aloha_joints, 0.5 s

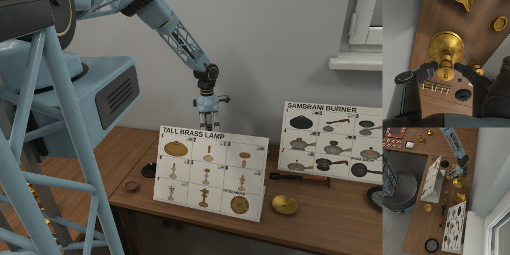R joints -7 88 -28 64 48 38 131, 832 -116 137, 0 -1 -100, -97 -24 0, 37, tips 0 -31 176, 30 125 157, 0 29 178, -30 125 156. Torso joints 880. Camera -279 -336 805, 83 23 -50, 22 -97 -7
[-0.116, 1.540, -0.480, 1.116, 0.832, 0.664, 2.285, 0.24, 0.000, -0.031, 0.176, 0.030, 0.125, 0.157, 0.000, 0.029, 0.178, -0.030, 0.125, 0.156, 0.880]

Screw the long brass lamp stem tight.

[-0.058, 1.514, -0.372, 1.114, 0.665, 0.620, 1.745, 0.24, 0.000, -0.031, 0.175, 0.030, 0.125, 0.157, 0.000, 0.029, 0.178, -0.030, 0.125, 0.156, 0.880]
